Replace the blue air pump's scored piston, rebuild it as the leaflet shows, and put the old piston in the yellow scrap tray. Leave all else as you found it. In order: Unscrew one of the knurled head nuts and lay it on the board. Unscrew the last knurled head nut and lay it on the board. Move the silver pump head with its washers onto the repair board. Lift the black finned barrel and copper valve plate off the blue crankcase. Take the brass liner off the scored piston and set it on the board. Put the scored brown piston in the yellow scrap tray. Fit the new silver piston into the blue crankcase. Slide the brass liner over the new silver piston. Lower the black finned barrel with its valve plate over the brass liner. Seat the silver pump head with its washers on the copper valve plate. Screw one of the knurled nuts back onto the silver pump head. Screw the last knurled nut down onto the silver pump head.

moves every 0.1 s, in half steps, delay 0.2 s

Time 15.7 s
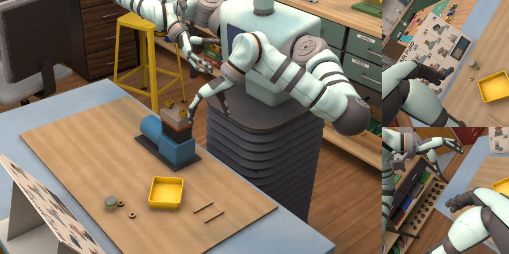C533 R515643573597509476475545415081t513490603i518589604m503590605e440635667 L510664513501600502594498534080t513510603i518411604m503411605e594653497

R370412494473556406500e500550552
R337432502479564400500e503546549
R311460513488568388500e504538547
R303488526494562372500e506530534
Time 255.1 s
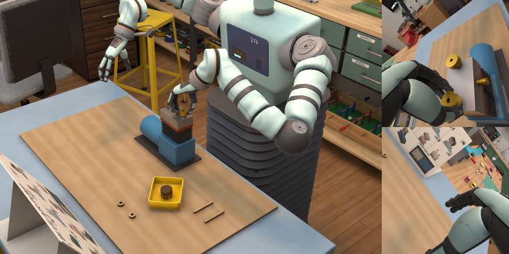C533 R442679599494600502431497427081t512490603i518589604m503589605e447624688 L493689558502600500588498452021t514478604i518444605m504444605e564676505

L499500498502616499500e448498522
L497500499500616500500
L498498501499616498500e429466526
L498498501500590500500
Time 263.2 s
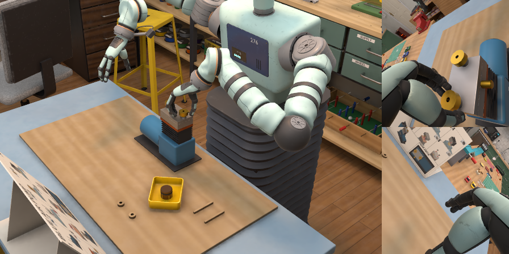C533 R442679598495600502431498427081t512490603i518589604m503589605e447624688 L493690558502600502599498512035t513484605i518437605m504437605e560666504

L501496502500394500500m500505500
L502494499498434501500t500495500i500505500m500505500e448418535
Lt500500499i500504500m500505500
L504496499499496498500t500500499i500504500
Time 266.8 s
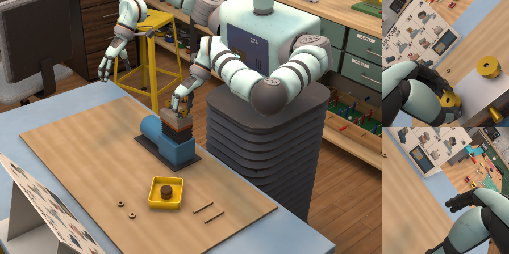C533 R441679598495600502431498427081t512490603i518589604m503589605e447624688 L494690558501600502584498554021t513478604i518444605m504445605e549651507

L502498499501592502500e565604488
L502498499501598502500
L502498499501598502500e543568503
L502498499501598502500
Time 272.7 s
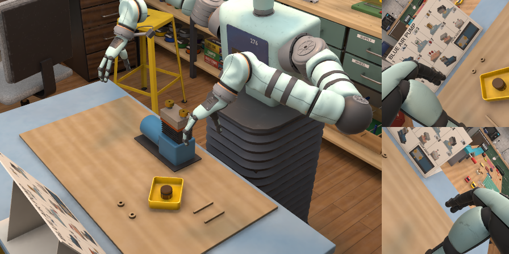C533 R442679598495600502431498427081t512490603i518589604m503589605e447625688 L507678511500600502587499549080t513511603i518412604m504410605e595652497

hold
hold
hold
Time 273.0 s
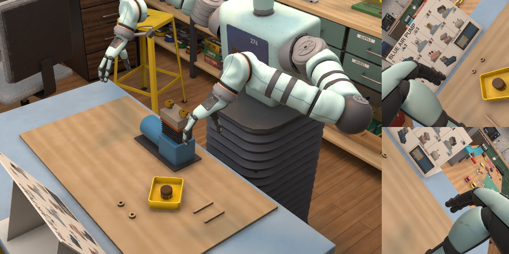C533 R442679598495600502431498427081t512490603i518589604m503589605e447625688 L507678511500600502587499549080t513511603i518412604m504410605e595652497

hold
hold
hold
hold
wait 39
done
